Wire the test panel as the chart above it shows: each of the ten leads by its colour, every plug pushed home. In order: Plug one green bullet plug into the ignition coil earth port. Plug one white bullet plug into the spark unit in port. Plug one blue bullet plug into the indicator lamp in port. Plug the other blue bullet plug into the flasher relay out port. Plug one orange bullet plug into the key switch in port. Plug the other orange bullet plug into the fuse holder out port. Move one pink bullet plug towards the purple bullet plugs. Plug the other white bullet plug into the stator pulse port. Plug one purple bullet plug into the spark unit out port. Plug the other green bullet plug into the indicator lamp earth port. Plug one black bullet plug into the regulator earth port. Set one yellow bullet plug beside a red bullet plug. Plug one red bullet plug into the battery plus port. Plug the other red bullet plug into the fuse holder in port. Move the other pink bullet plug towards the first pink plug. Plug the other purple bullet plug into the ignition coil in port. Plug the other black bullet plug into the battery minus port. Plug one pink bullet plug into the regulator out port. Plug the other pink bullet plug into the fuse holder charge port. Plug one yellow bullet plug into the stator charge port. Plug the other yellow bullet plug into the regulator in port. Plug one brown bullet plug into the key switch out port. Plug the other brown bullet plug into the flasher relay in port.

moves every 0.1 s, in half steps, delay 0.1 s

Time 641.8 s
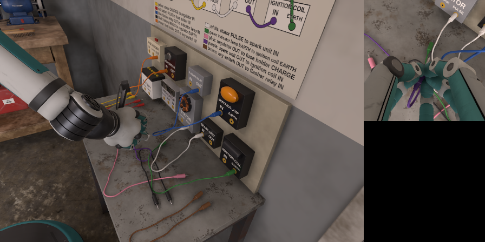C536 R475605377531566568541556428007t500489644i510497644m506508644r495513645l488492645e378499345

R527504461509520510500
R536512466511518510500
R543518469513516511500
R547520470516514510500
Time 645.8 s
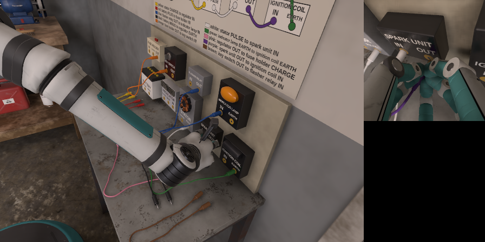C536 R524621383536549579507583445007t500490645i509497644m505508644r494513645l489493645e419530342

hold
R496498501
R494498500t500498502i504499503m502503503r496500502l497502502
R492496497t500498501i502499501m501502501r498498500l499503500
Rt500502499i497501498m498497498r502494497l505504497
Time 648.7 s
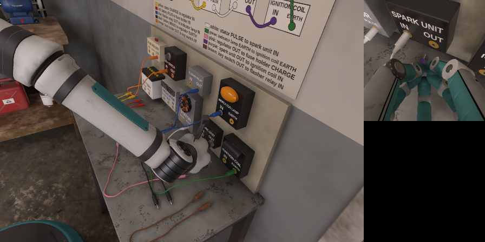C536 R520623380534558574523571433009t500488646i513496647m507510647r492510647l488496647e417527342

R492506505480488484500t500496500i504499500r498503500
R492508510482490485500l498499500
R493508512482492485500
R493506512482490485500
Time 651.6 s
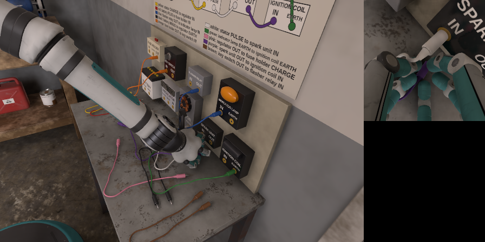C536 R520633389547572551554523419022t500481646i518495646m511515647r489516647l482494647e412522352

R498504499
R497506501
R497506501
R499506502l498500501
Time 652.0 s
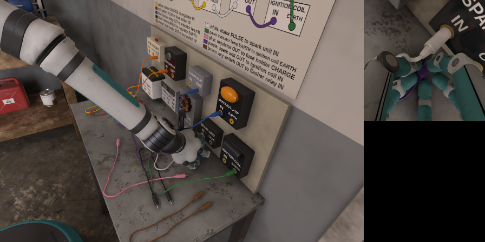C536 R519634388547572551554523419021t500481647i518495646m511515647r491515645l484494646e413522352

R499506502r497501502
R499508502l496501501
Rr496502502l495501502
Rr494503502
Rr494503503l494501503
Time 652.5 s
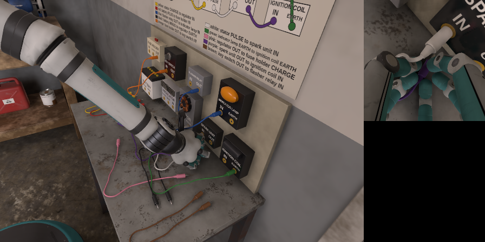C536 R520634388547572551554523419020t500481647i518495646m511515647r492514645l485494645e413523352

Rr493504503l493501503
Rr492504503l492501503
R499508502t500502500i499500500m499499500r496501502l496501502
R499510502t500505500i496501500m497496500r499498502l501502502
Rt500505500r500498501
R499510504t500505500i495501500m497496500r500497501l502502501
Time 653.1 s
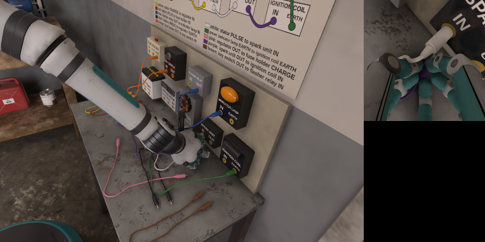C536 R520634388547572551554523419015t500484647i516495647m510513647r493512645l487494645e413523352

Rt500501500i499500500m499499499r497500501l498502501
Rt500504497i495502497m496495496r500496498l503503498
Rt500508496i490503495m493491494r503492496l507505496
Rt500509495i489504493m491489493r504490494l510506494
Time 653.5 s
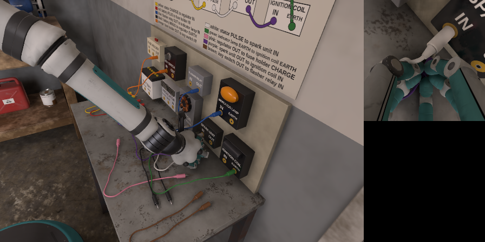C536 R520635389547572551554523419010t500487646i512496645m508510646r495511645l490494645e413523352

Rt500508496i491503495r504490495
hold
hold
Rt500504498i496502497m495495496r501494497l505504497
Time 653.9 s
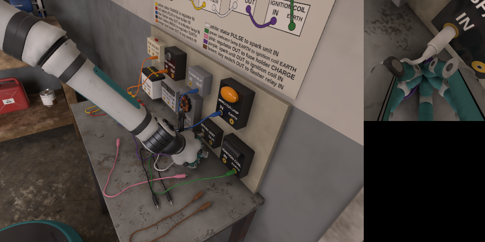C536 R520635389547572551554523419006t500488646i509496644m507508646r496510645l491495645e413523353

R499502502t500506497i493503496m493493495r503492496l507505496
R497500501t500507496i492503495m493492494r503491495l508505495
R497498501
R496496501
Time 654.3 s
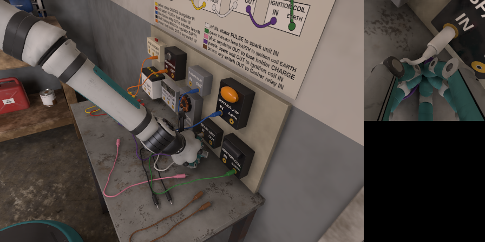C536 R520635389547572551554523419007t500488646i509496644m507508646r496510645l491495645e413523353

R492492497
R488490491r504491495
R486488486
R483490481
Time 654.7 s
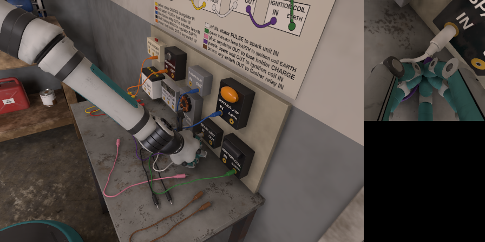C536 R518634388547572551554523419006t500488646i509496644m507508646r496510645l490495645e412522352

R483490477
R483490477
R485490477
R488492481
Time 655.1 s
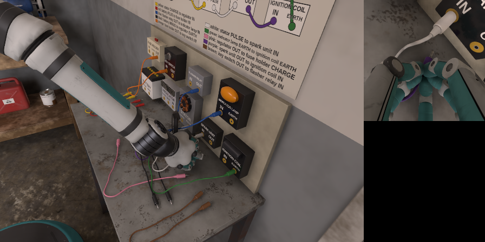C536 R515632383547572551554523419006t500488646i509496644m507508646r496510645l490495645e410519350

R490494486
R494494494
hold
R498498499
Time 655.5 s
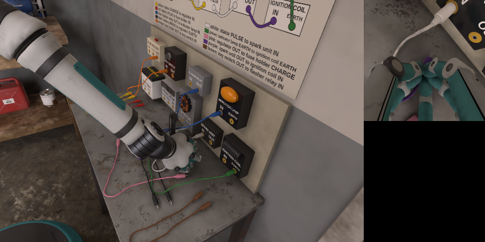C536 R513631381547572551554523419006t500488646i509496644m507508646r496510645l490495645e408517349

hold
hold
hold
hold
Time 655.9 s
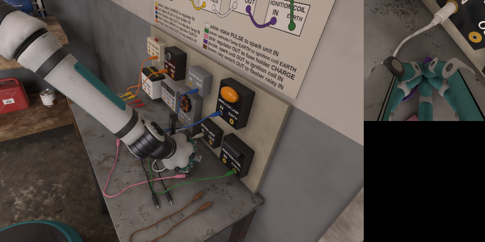C536 R513631380547572551554523419006t500488646i509496644m507508646r496510645l490495645e408518349

hold
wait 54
R495490496502502501500
R492484493503506503500
R490476488505508504500
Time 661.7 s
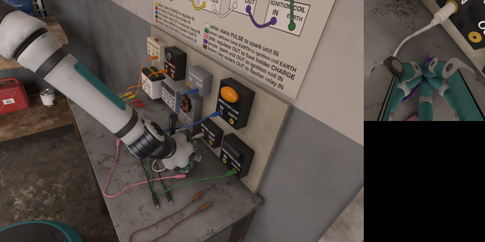C536 R513631380547572551553523419006t500488646i509496644m507508646r496510645l490495645e408517349

R488472485509508505500
R488470485511508506500
R490476486512508509500
R493480489515508512500
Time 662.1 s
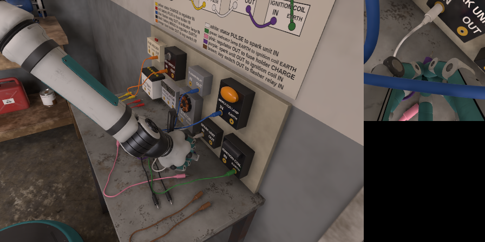C536 R511625377548571553547530417006t500488646i509496644m507508646r496510645l490495645e404514347

R495484490519508513500
R497484490519508513500
R498484493519508513500
R498484495519508513500
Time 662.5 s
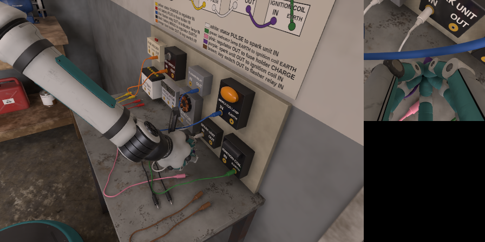C536 R510622376544568558538545419006t500488645i509496644m507508646r496510645l490495645e404514345

R496488494519508513500
R499492496519508513500
R503496499521508512500
R503500499521506512500
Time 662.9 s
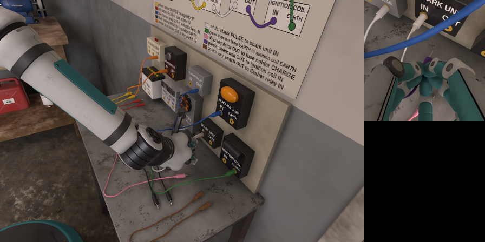C536 R510619375542563565528559424006t500488645i509496644m507508646r496510645l490495645e405515343

R501500498521506512500
R502500501522508510500
R502500501520508509500
R504500501517506511500
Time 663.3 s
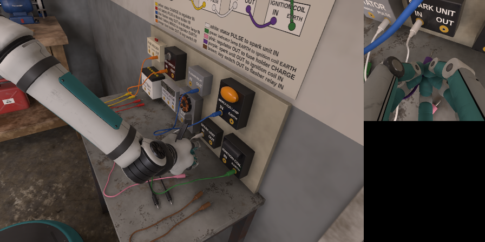C536 R511620375540556573518573434006t500488645i509496644m507508646r496510645l490495645e409519340

R509500505516506508500
R516502514
R519504519502504501500
R520504520
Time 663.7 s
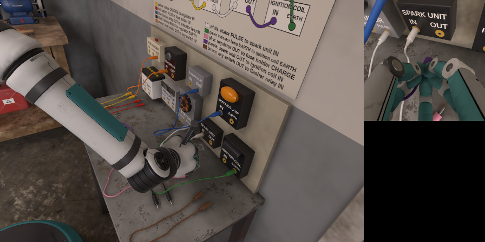C536 R514620377540550577511581442006t500488645i509496644m507508646r496510645l490495645e412522340

R519502518
R515500512
R511496506
hold
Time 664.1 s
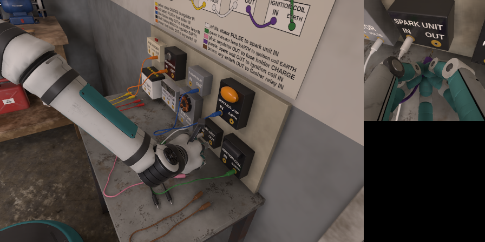C536 R518621380541550576510580441006t500488645i509496644m507508646r496510645l490495645e415525341

hold
hold
hold
hold
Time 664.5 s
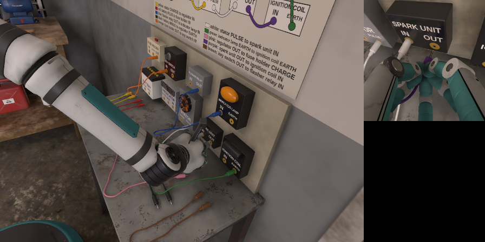C536 R519621381541550576510580441006t500488645i509496644m507508646r496510645l490495645e415525341

hold
R499494502
R501492503499502502500
R503492503
R501492503499502502500
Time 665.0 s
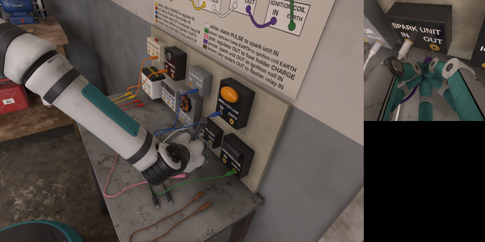C536 R519621381541551576509580441006t500488645i509496644m507508646r496510645l490495645e415525342

hold
hold
hold
hold
hold
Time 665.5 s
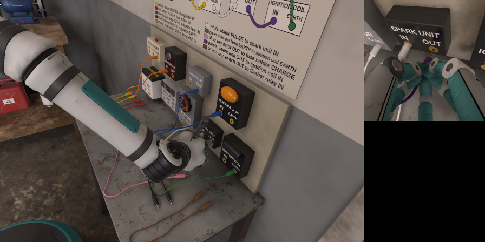C536 R520620381541551575508580441006t500488645i509496644m507508646r496510645l490495645e414524342

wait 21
R499498502
hold
hold
R500498500
hold
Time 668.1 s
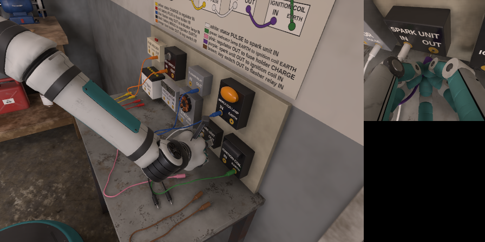C536 R520620381541551575508580441006t500488645i509496644m507508646r496510645l490495645e415524342

R501498503
hold
hold
hold
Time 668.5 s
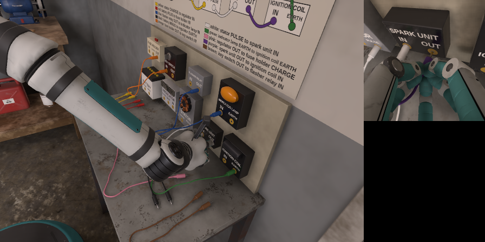C536 R521620382541551575508580441006t500488645i509496644m507508646r496510645l490495645e415525342

hold
hold
R497498501
hold
hold
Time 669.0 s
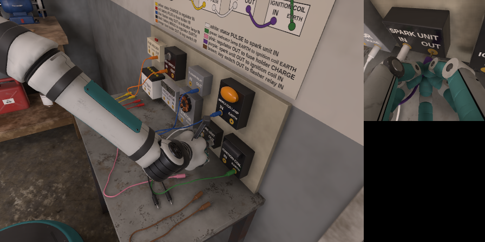C536 R521620382541551575508580441006t500488645i509496644m507508646r496510645l490495645e415525342

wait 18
R500498500
hold
R501498503
hold
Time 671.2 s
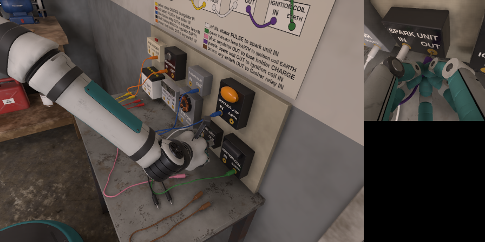C536 R521620382541551575508580441006t500488645i509496644m507508646r496510645l490495645e415525342

R501496503
R502496501
hold
R501498503
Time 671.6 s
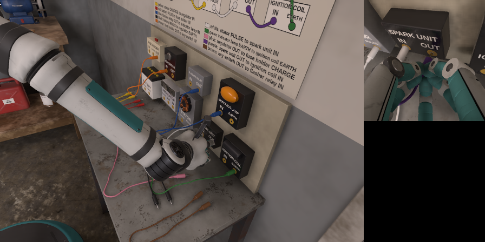C536 R521620382541551575508580441006t500488645i509496644m507508646r495510645l490495645e415525342

R503496503
R503496503
hold
hold
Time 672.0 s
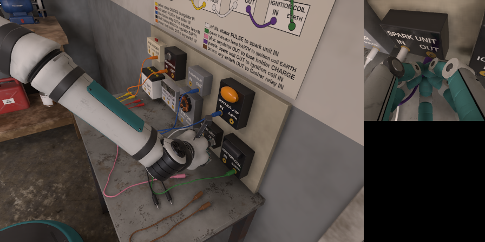C536 R522620382541551575508580441006t500488645i509496644m507508646r495510645l490495645e416526343

hold
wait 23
R497496501
R496496501
R494498498t500504498i496502498m495495496r502494497l505503497
